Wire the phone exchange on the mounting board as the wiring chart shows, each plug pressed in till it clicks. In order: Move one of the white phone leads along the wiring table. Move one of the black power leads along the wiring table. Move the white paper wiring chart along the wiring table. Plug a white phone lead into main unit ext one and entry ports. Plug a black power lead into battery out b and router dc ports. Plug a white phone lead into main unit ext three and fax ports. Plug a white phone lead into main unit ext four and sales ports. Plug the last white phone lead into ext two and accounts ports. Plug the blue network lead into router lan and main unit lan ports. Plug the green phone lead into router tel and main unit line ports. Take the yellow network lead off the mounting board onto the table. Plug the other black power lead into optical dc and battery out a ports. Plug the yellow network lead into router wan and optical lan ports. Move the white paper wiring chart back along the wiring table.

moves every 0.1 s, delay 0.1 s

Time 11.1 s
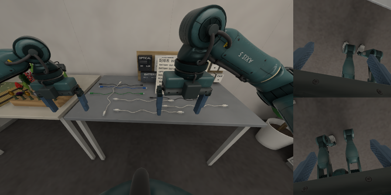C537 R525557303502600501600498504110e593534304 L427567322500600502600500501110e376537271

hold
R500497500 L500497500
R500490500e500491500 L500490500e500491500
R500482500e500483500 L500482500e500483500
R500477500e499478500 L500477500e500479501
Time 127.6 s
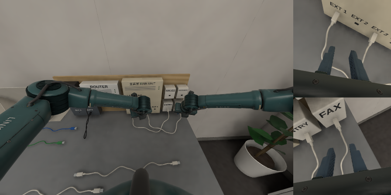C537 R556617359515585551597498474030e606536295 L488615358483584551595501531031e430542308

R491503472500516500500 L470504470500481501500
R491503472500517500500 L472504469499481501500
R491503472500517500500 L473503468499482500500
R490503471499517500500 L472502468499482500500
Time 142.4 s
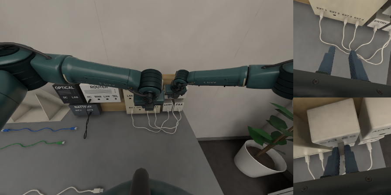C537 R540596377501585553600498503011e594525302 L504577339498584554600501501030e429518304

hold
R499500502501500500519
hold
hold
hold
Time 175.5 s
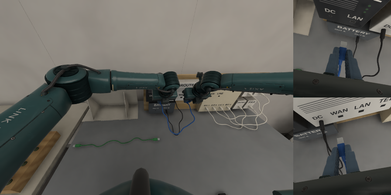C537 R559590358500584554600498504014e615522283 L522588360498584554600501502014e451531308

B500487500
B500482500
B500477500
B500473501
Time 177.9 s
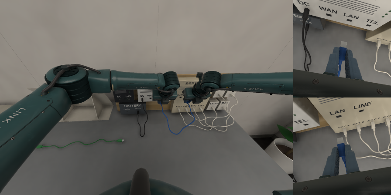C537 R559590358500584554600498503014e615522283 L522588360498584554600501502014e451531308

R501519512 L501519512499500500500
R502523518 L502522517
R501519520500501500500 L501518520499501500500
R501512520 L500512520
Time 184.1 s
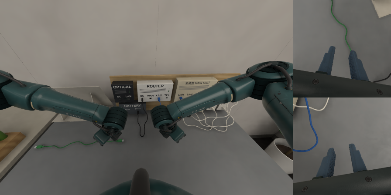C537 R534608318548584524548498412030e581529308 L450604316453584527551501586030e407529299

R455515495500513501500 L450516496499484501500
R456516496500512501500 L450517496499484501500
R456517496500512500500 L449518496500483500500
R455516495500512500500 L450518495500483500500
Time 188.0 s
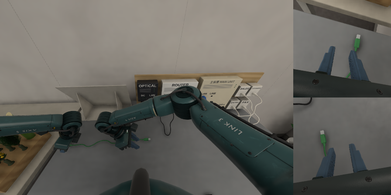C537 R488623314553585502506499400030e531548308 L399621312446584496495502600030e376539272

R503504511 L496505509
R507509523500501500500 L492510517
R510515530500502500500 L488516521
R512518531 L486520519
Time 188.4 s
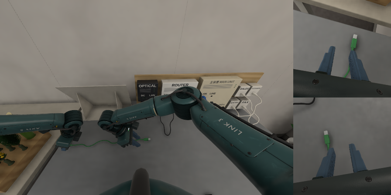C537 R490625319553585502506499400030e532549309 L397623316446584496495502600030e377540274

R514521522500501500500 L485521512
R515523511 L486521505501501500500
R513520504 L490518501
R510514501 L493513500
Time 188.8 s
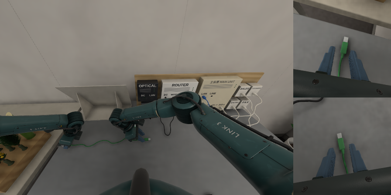C537 R496634329553585501504498400030e534554308 L391632322446584496495502600030e379543276

R505507500 L497506500500500500500
L499502500
hold
R500500500
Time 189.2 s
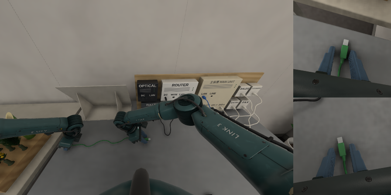C537 R499637329553585501504499400030e536555309 L389635322446584496495502600030e379545276

hold
hold
L501500501
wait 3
R500500500500500500470 L500500500500500500470
hold
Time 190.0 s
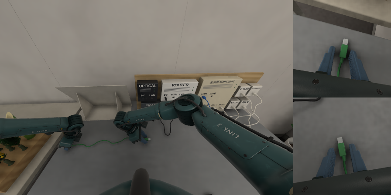C537 R499637329553585501504499400029e536555309 L389635322446584496495502600030e379545276

hold
hold
hold
hold
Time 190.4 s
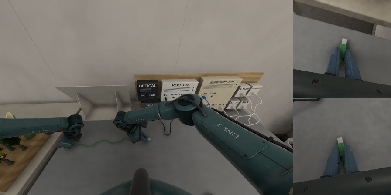C537 R499637329553585501504499400012e536555309 L389635322446584496495502600012e379545276

R500494500 L500493500
R500484500500499500500 L499482500500501500500
R501472501500496500500 L498469500500503500500
R502464502500492500500 L499457501500507500500
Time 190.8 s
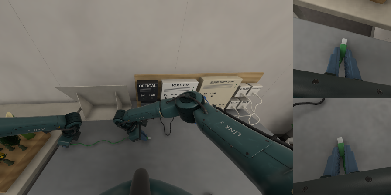C537 R499633329553585502505499400011e537553309 L389630322446584497497501600012e378543275

R503462502500488500500 L506456504500512500500
R505467502500485500500 L518464507500516500500
R509474505499484499500 L530474511499517501500
R515480508499484499500 L540481516500518501500
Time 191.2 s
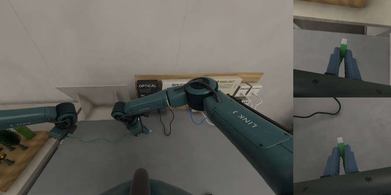C537 R501618330551585512525499403011e542542312 L395613324447584508516501599012e375537269

R520484511500484500500 L546486518500518500500
R524487512500483500500 L548489517500518499500
R525488513500483500500 L549490516500518499500
R525488514500483499500 L551490516500518500500
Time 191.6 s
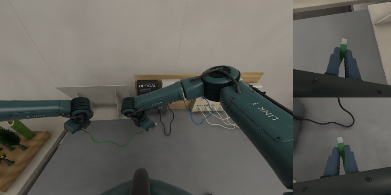C537 R510611334547585525549499413011e553534312 L415607332451584522542501591012e381534279

R525489514500484499500 L552489517500518500500e527491527
R524489514500484500500 L551489517500518500500e528490525
R524489514500483500500 L551488518500518499500e530490523
R523488514500483500500 L551489518500517499500e530493521
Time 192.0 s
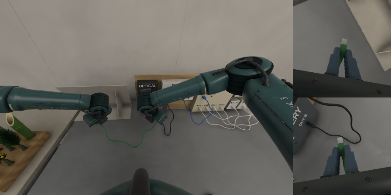C537 R521606340539585536569498428011e567527311 L438602339458584534566502576012e393531290

R522488513500484500500 L551490517500517500500
R522487513500484500500 L551489516500518500500
R522488513500483500500 L552489515500518499500
R521488513500483500500 L552489514501517499500
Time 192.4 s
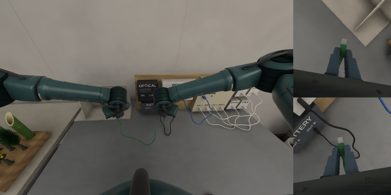C537 R531600345529585545585498448011e582522306 L461597346469584544583502556012e407528299

R521489513500483500500 L552490514501517500500
R521489514500483500500 L552490514500517500500
R520489513500484500500 L552490513500517499500
R519488512500484500500 L552489513500517499500
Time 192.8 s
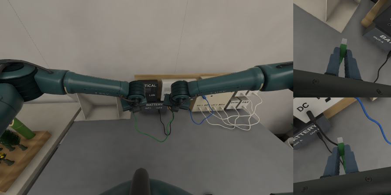C537 R540595351516585551596499471011e596520299 L484593351481584550594502533012e422527305

R518488511500484499500 L551489513500516500500
R517489511500485499500 L548490513501515500500
R514491510500487500500 L542491511501513499500
R512493508500489500500e513500488 L532493508500511499500
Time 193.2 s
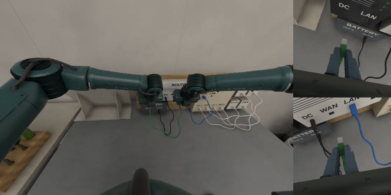C537 R548590356505584553600498494011e607520291 L506588356494584553600501510012e436527307

R508495505500493500500e508498492 L521495505500507500500
L509498503500503500500
hold
hold
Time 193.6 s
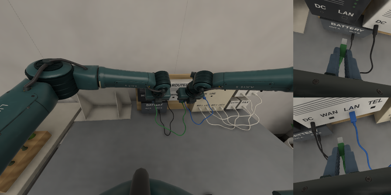C537 R551589358500585553600498503011e611520287 L514587358498585553600501501012e443527308

hold
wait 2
R500500499
R501500499
R501500500
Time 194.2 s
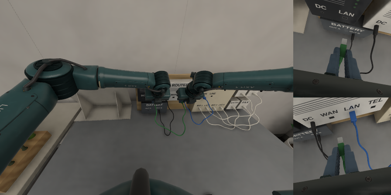C537 R551589357500585553600498503011e611520287 L514587358499585553600501501012e443527307

hold
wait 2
B500497500
B500493500
B500488500
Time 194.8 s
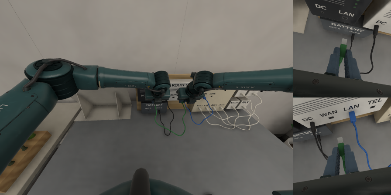C537 R552589357500585553600498503011e611520287 L514587358499585553600501501012e443527308

B500484500
B500480500
B500476500
B500472500
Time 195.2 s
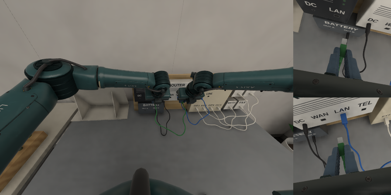C537 R551589357500585553600498503011e611520287 L514587358499585553600501501012e443527308

B500469500
B500467500
B500465500
B500464500
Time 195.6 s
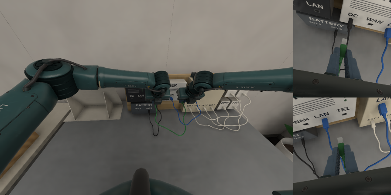C537 R551589357500585553600498503011e611520287 L514587358499585553600501501012e443527308

B500463500
B500463500
B500464501
B500465501
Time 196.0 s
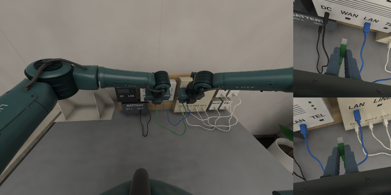C537 R551589357500585553600498503011e611520287 L514587358499585553600501501012e443527307

B500467500
B500469500
B500472500
B500475500
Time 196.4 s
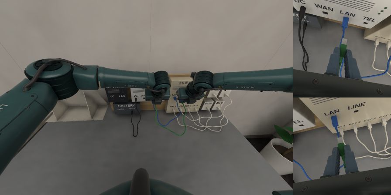C537 R551589357500585553600498503011e611520287 L514587358498585553600501501012e443527307

B500479500
B500483500
B500488500
B500493500
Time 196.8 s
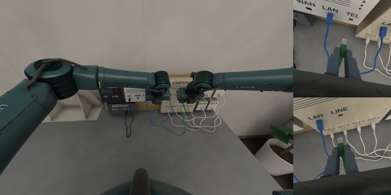C537 R551589357500585553600498503011e611520287 L514587358498585553600501501012e443527307

hold
hold
hold
hold
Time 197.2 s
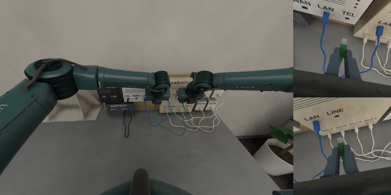C537 R551589357500585553600498503011e611520287 L514587358499585553600501501012e443527307

hold
R500509506 L500510506
R501518512 L500519512
R500521517501501500500 L501522517501500500500
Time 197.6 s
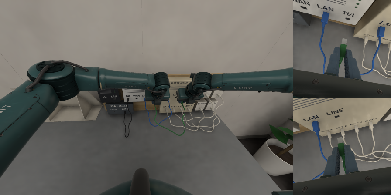C537 R552592359500585553600498502011e610521288 L514590360498585553600501501012e443528308

R500518520 L501519519
R500512520 L500512519501501500500
R499506519 L499506518
R499502515 L500502515
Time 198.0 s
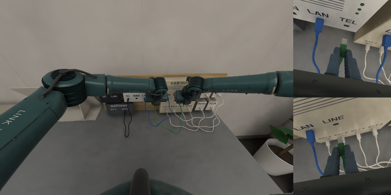C537 R552599368501584554600498502011e606525293 L514597368499584554600501501012e447534308

R499500510 L500501511
R499500505
hold
hold
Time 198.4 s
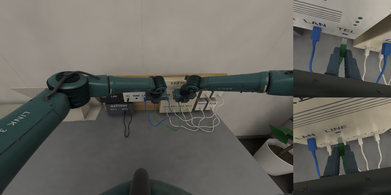C537 R551599371501584554600498502011e604526295 L514597372499584554600501501012e448536308

R501499500
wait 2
R500500500
L499500500
hold
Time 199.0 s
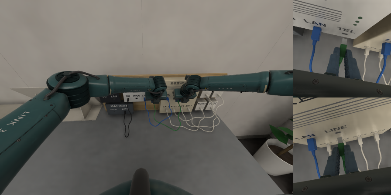C537 R551599371501584554600498502011e604526295 L514597372499584554600501501012e448536308

hold
hold
R499500503 L500499504499500500500
R499500506501500500500 L499498507498500500500
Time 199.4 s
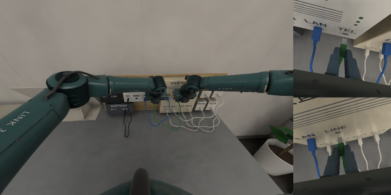C537 R551599372501584554600498502011e604526295 L514597372499584554600501501012e448535308

R499500507 L499499507
R500501505 L500500506
R500502504 L500501505
R500502504 L500502504
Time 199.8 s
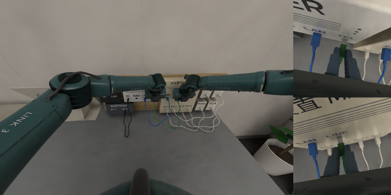C537 R551599374501584555600498502011e603526296 L514597375499585552600501500012e450536308

R499501504 L499501504
R500500504 L499501505
R500500507 L499501508
R500500511 L499501511
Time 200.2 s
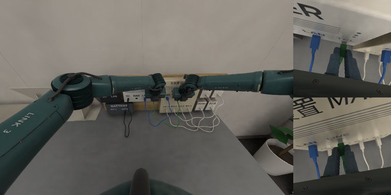C537 R551599376501584555600498502011e602527297 L514597376499585553600501500012e450537308

R500500512 L498501512
R500500511 L498501512
L498501510
hold
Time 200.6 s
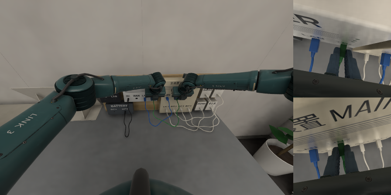C536 R551599378501584554600498502011e600527299 L514597378499586551600501500012e452538309

R500500504 L498501507
R501500501 L499501505
L499501504
R500500501
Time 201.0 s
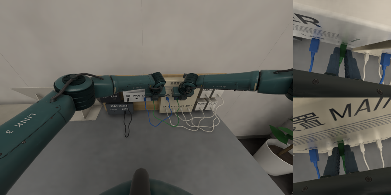C537 R551599378501584555600498502011e601527298 L514597378499585552600501500012e452537308

hold
hold
R500500501500500500519 L498501504501500500519
hold
hold
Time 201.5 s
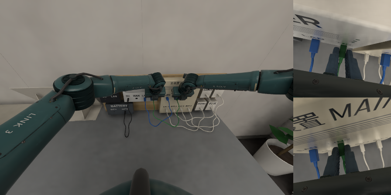C537 R551599378501584555600498502016e601527298 L513597378499585553600501501018e451537308

L501501500
hold
hold
R501495496 L500494496
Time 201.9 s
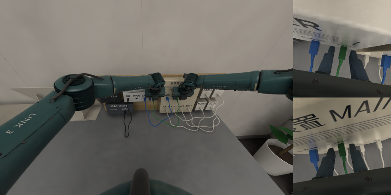C537 R551599378501584555600498502030e601527298 L513597379499585553600501500031e452538308

R501485490e506489493 L500484490
R501479481499503500500 L501478479
R502480472497509501500 L502478468
R502486469495513501500 L503484458
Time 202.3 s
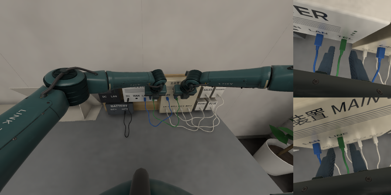C537 R551593371502584554600498498030e603523295 L514590372499585553600501500031e448533308

R503494470494516501500 L503493451
R502500471494517501500 L501499447
R503500472494517501500 L500499445
R503500472493517502500 L489495453
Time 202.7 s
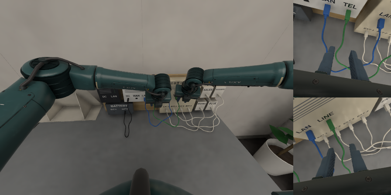C537 R552590358513588545597499475030e605520292 L514587350499585553600501500031e442526307

R503501471493517502500e499493498 L472490466500499500500
R502501471494517502500 L459487480
R501501471494517502500 L453485491
R501500473494517503500 L451484497
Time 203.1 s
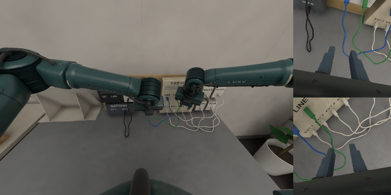C537 R552590346519593532587499451030e605517291 L501583337499584554600501501031e430521305

R500499474494517503500 L450483497
R498495478495517504500 L449483497
R495489485495517504500 L449483497
R491484491495516504500 L450483498
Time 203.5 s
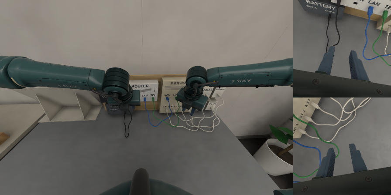C537 R552588335521596520571499430030e606516290 L479575336499584554600500501031e408518297

R488480495496516505500 L450483498
R487478497497517505500 L450483498
R487477498497517506500e491488501 L451482498
R487476498497517506500 L451482499
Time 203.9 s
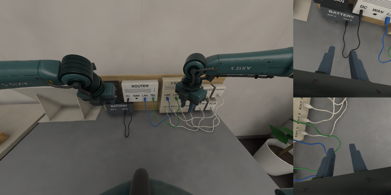C537 R546579333517598509552499414030e604513291 L457567335499585553600501501031e388519282

R487476498498517506500 L450483499e471506460
R486477499498516506500 L451484499
R486477500498516506500 L453485499
R486477500498517506500 L460488503501500501500
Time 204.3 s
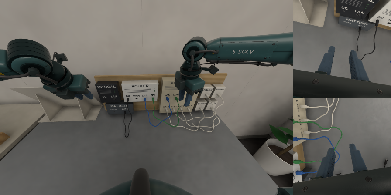C537 R540569333509600503528500404030e601509291 L436560335499585553600500501031e375522265

R487477500498517506500 L470491508
R489480503499517506500 L482495508
R490485507499517506500 L492498504
R492489513500517506500
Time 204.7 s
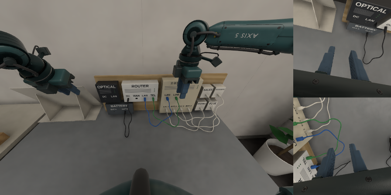C537 R534559335500600499502499400030e598506291 L425557338499584554600501500031e371526257

R495494520501517506500
R497499525502516507500
R498501527502516507500e496502504
R498500528502517506500e494500504
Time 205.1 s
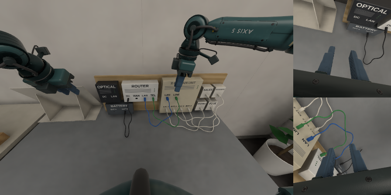C537 R532557344490600501477499403030e596506292 L424557338499584554600501501031e371526257

R497500527502517506500
R497501527502517506500
R497501528503517506500
R498500528503516505500
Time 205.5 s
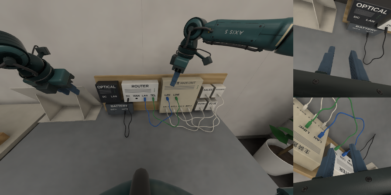C537 R531557357483598508453498412030e593507295 L424557338498584554600501501031e371526257

R499500527504517505500
R498500528504517505500
R499499529505517505500
R499499528505517504500
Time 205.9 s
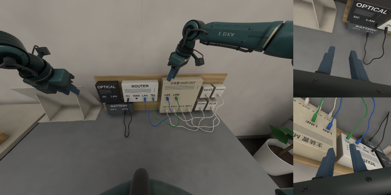C537 R531556370478596518432498427030e590509297 L424557338498584554600501501031e371526257

R498499528505517504500
R499499528506516504500
R500499528506516503500e487498504
R501499528506517502500
